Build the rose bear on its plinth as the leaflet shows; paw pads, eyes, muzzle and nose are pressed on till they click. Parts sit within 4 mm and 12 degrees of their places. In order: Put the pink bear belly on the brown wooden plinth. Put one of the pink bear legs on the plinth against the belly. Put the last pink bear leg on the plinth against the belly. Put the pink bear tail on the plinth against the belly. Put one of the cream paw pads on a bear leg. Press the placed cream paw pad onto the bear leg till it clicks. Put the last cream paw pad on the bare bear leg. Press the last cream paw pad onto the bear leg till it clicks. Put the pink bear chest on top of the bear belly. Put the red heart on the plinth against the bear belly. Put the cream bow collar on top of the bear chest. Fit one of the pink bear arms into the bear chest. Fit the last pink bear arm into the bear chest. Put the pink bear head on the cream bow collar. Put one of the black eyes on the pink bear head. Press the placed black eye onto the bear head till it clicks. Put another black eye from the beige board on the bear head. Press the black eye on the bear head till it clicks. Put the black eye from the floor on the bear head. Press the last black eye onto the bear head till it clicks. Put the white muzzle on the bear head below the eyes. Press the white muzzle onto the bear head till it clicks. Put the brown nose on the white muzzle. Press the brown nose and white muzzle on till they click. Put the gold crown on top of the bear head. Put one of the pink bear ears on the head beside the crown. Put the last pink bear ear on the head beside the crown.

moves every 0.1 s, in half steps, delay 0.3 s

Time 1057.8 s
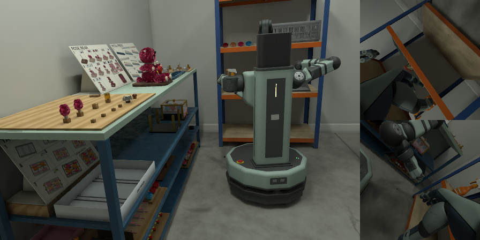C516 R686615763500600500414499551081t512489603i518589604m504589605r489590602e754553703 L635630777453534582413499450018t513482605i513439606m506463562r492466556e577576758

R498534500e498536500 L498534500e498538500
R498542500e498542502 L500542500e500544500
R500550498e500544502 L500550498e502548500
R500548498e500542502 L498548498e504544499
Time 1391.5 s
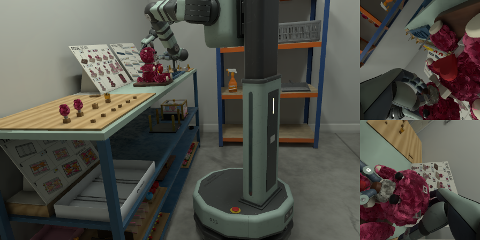C516 R447515684484597519420499441063t512490603i512592602m506537563r492534555e539452666 L467522669404500530470500404012t512473604i520449604m506447604r492464547e472463596

L484498500500502502500
R512506491i502493502m500499499 L484496500500502500500i499506498
R512506491i503491503 L484496500500502500500
R514508491i503489504 L482496500500502502500
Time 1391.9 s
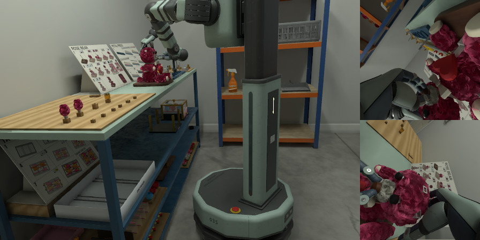C516 R447515684484597519419498441061t512489603i512590603m505537563r492534555e539452667 L467522669405500530470500405012t512473604i520450604m506447604r492464547e472463596

Ri503488504 L480498500500502502500
R514510491i503485504 L480498500500502502500t503477491i498508498m499510497
R516510490 L478496501500502502500
Ri504485504
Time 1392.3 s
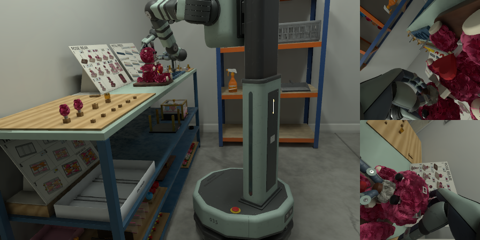C516 R447515684484597519419498441061t512490603i512590603m505537563r492534555e540451667 L467522669406500534466500406012t512473604i520450604m506448604r492464547e472461597

hold
hold
Ri505485504
Rm501499499
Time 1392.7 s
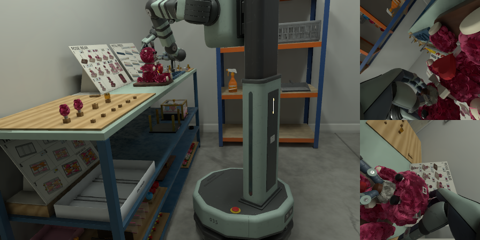C516 R448514684484597519419498442061t512490603i512589603m505536563r492534555e540450667 L467522669407501536464500407012t511473604i520449604m505447604r492464547e473459597

hold
hold
Ri505485504
hold
Ri506485504m500500499
hold
hold
Rm499500499
hold
Ri506485504
hold
hold
Ri507485504m500499500
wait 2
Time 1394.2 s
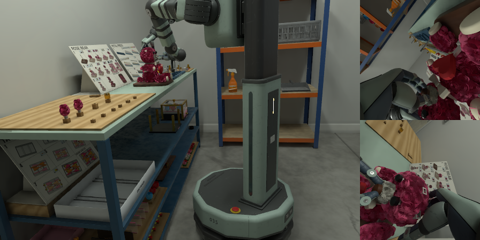C516 R448514684484597519419498442061t512490603i512589603m505537561r492534555e540450667 L467522669407501536464500407012t511472604i520449604m505447605r492464547e473459597

Ri508485504m501500501
hold
Rm500500502
hold
hold
Ri508485504m500501502
hold
Ri509485504
Rm500501502
hold
Rm500501502
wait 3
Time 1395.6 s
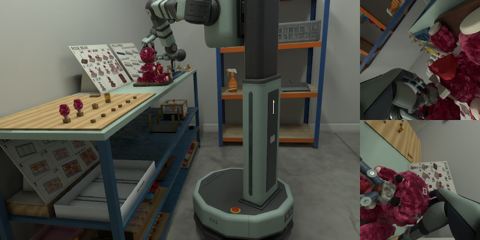C516 R448514684484597520418498442062t512490603i513590603m505537562r492534555e540450667 L467522669407501536464500407012t511472604i520449604m505447605r492464547e473459597

hold
hold
hold
Rm500500502
hold
hold
Rm500500501
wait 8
Rm500500501
Rm500499500
Rm500500499
Rm500500499
Rm500501500
Rm500500501
Rm500500501
hold
R511510494 L482496500
R507512494 L484496500
R503512495 L487496499
R501510496i507485504 L489496498
R499510496 L491496498
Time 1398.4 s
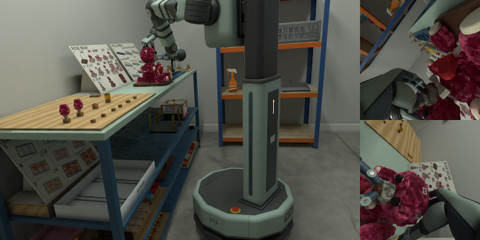C516 R448514684484597519418498442061t512490603i513590603m505537562r492534555e540450667 L467522669407500536464500407011t511472604i520449605m505447605r492464547e473459597

R500510498 L495498497
R500510498 L496498499
R498510498 L498498498
R498510500i502491502
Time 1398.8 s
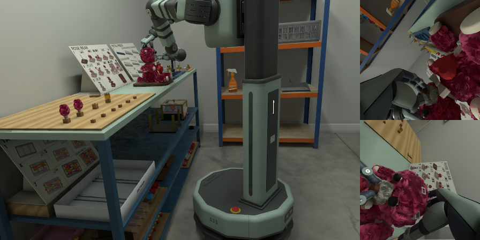C516 R446515684484597519419498441059t512490603i517586605m505537563r492534555e538452666 L467522669407500536464500407011t512471604i520448605m505447605r492464547e474459597

R498508500i500493502
R498506500i499494501 L498498498
R500506502
Ri498497500
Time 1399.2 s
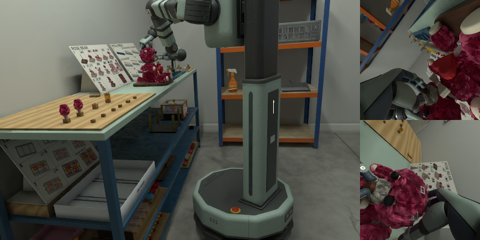C516 R444515684484597518420498440056t512490603i519580606m505537563r492534555e536455665 L467522669407500536464500407011t512471604i520448605m505446605r492464547e474459597

Ri498499500 Lt503480492m500512495
R503500497i498500500
Ri498500500
Ri498501500
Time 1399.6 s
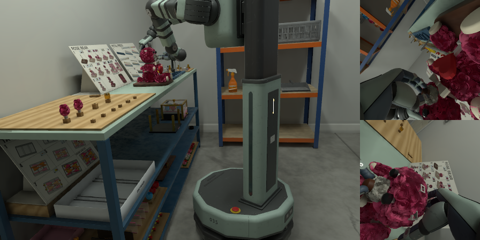C516 R443516685484597519420499440055t512490603i518577607m505537563r492534555e535458664 L467521669407500536464500407011t512471604i520448605m505446606r492464547e474459597

Ri497502499
Ri497509498
Ri498510498
Ri499509498
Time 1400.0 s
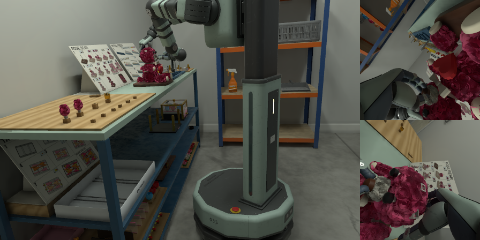C516 R444516685485597519420499440055t512490603i515577607m505537563r492534555e535458664 L467521669407500536464500407011t512471604i520448605m505447606r492464547e474459597

Ri500504499
hold
Lt502482493i498508497m499510495
Lt502486495i498506498m499509496
